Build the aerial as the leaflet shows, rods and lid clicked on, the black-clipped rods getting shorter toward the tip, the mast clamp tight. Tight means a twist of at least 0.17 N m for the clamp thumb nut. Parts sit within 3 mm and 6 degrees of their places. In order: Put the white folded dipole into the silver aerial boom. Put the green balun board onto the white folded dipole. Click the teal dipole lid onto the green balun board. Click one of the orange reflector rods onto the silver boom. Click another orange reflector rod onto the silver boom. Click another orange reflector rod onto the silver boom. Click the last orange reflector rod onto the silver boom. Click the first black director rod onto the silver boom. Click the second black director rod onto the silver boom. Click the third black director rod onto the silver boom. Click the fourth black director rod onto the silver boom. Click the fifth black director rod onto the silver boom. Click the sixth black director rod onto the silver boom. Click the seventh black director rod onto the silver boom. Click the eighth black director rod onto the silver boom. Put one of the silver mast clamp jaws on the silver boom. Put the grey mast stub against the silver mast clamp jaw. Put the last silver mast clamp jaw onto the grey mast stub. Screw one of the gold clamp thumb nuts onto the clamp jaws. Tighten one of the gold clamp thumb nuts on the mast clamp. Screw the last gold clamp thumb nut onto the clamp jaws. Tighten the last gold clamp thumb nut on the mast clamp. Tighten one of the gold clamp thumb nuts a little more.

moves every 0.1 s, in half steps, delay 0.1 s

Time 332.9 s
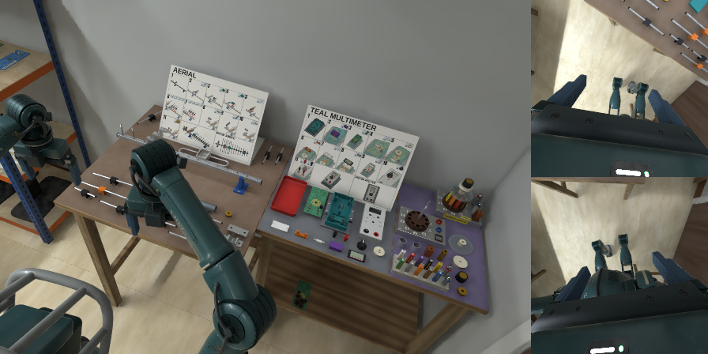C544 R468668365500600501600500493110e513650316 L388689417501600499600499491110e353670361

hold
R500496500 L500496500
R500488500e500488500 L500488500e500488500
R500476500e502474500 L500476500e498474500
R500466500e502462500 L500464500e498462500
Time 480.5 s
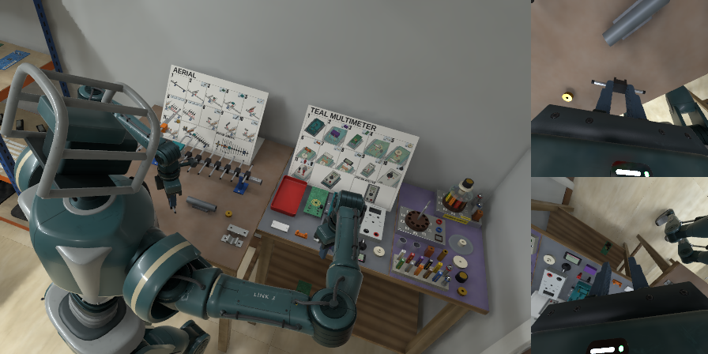C544 R576722396500600499411500454032e554665324 L453747454499600499539499408023e390679493

B499500487
hold
hold
hold
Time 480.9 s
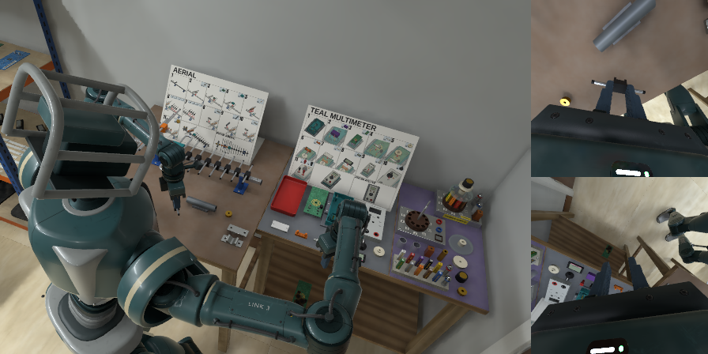C544 R577722390500600499409500458032e551665317 L456747453499600499535499406023e395679495

hold
hold
L506496503500506500500
L517492508500510500500
L538488514500514500500
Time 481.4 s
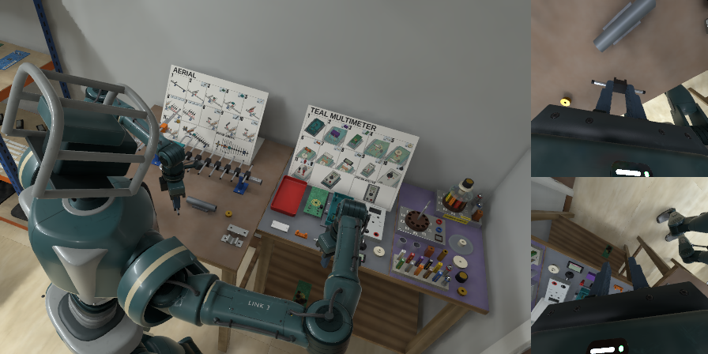C544 R576722390500600499409500458032e551665318 L456747454499600499534499406023e395679495

L556484520500518500500
L577476526500522500500
L590470531500524500500
L598466532500524500500
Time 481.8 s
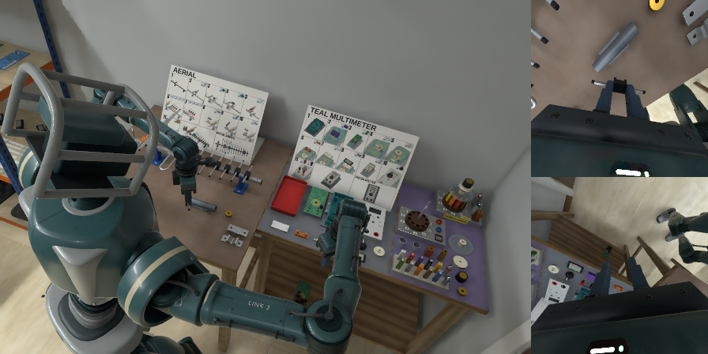C544 R577722390500600499409500458032e551665318 L468743458498600499521499402023e404677494

L598466532500524498500e574480480
L598468534502522498500
L598472536502522498500
L599476540500524498500
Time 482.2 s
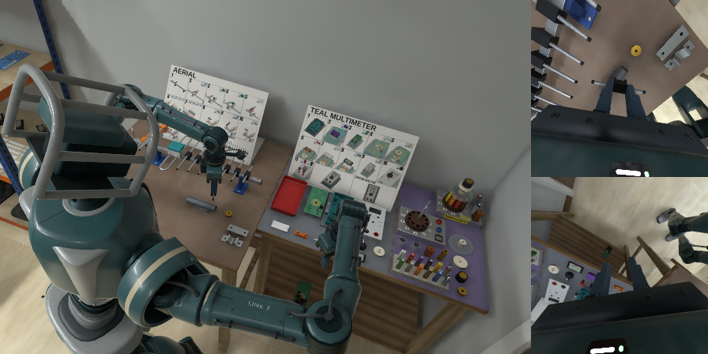C544 R577722390500600499409500458032e551665318 L489736465498600499503499400023e420674490

L597482542500524498500
L598490548502524500500
L594500552502526500500
L574512555502524498500e573510446
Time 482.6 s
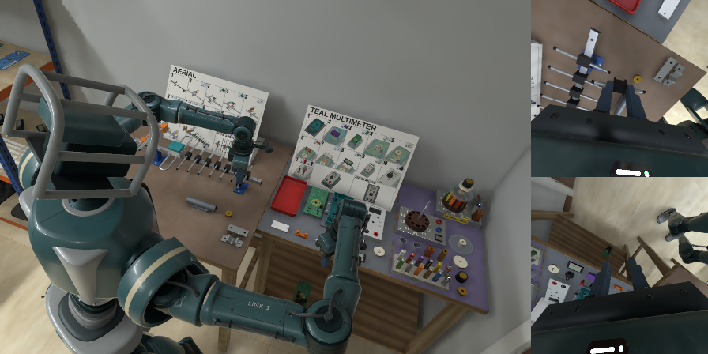C544 R576722390500600499409500458032e551665318 L510731475498600498485498401023e437674482

L556520556502522498500e560508443
L535524549502518498500e549512453
L517528530502512500500e530520465
L506522517
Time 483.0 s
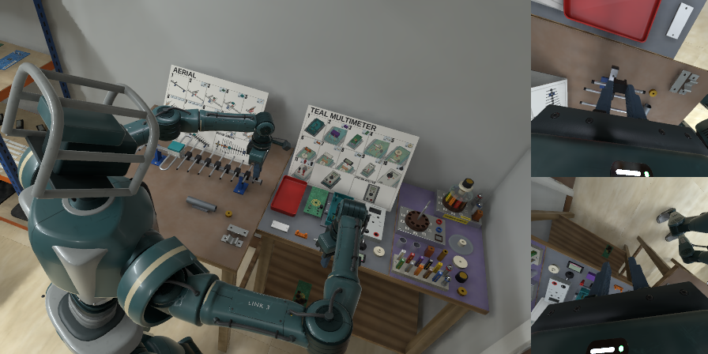C544 R576722390500600499409500458032e551665318 L523735486498600498469498405023e451676469

L501512508502502500500
hold
hold
hold
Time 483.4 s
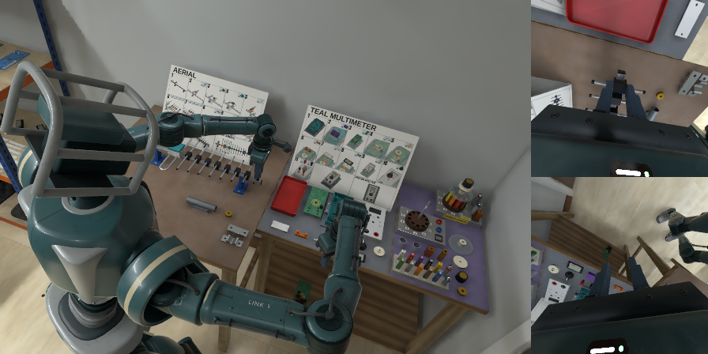C544 R577722390500600499409499458032e551665318 L524738488498600499466499406023e453679467

L500502500500500502500
L502504498500500504500
L502508498
L500510500
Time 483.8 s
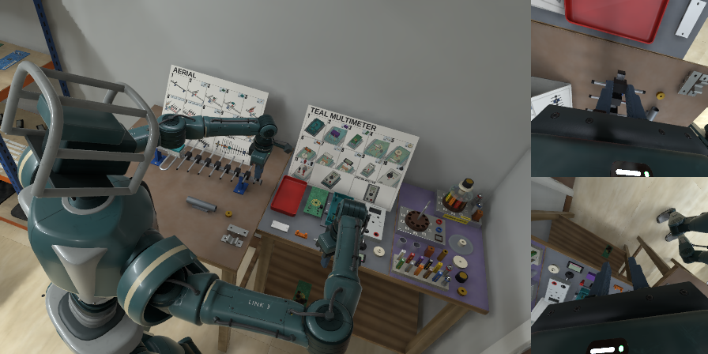C544 R577722390500600499409500458032e551665318 L524738488497600500466498406023e455679465

L498510502
L500510500
L500512500502500500500
L500512500
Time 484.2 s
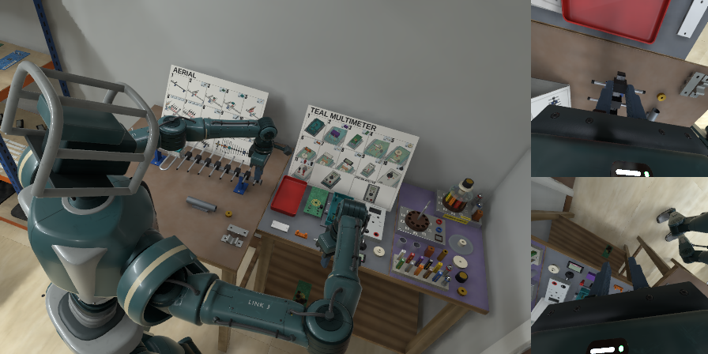C544 R577722390500600499409500458032e551665318 L524741488497600500466499406023e455680464

L498510500
L500512500
L500514500
hold
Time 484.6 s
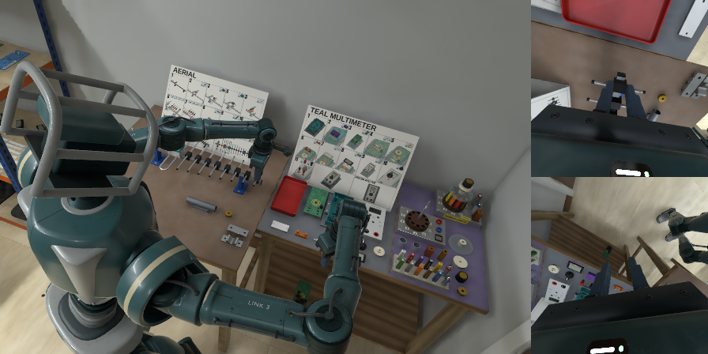C544 R576722390500600499409500458032e551664318 L524741488497600500466499406023e455680465

hold
L500508500
L500502500500500502515
L500500500500500502509
L500500500500500500500
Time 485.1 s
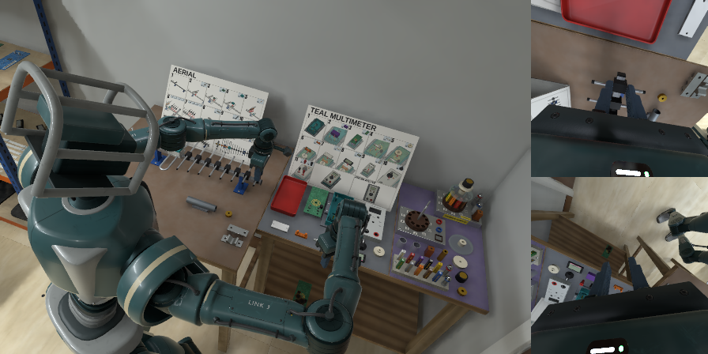C544 R577722390500600499409499458032e551665318 L524741488496600501466499406029e455681464

hold
L500498500
L500488500
L498478496
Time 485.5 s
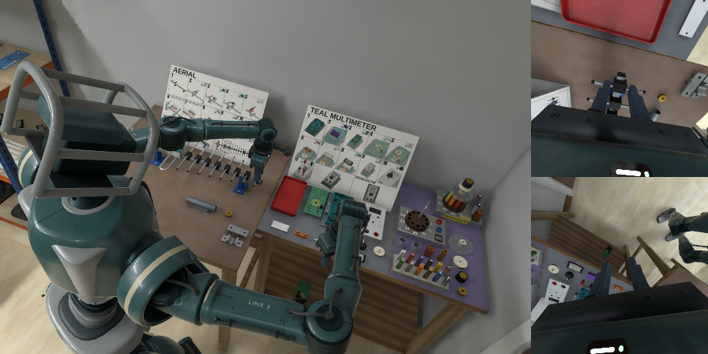C544 R577722390500600499409500458032e551665318 L524741488496600500466499406032e455680464

L491476475
L482484448
L474492424e456486545
L468502411498500498504e464488538
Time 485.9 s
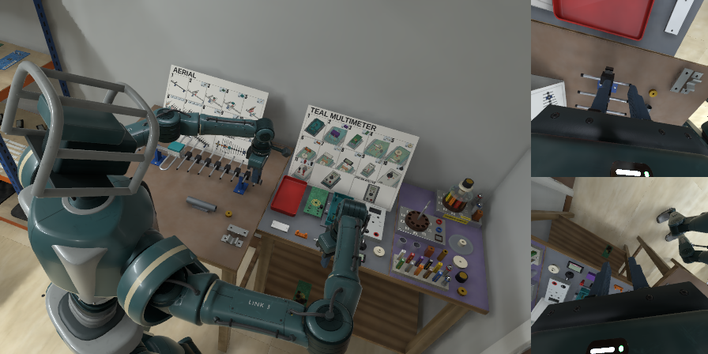C544 R577722390500600499409499458032e551664318 L522737480497600501466500406032e450678470

L468514403e469496527
L468524407498500500497
L468534407
L468540411
